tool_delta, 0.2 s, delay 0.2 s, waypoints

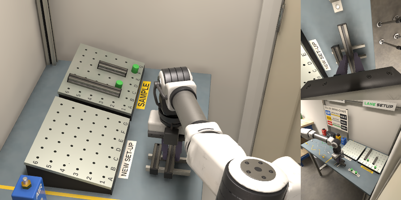R 59 840 788, 0 100 0, 99 0 -16, 19. Camera 882, 1 64 76, 100 -1 0

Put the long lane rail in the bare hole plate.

R497480460503497525481
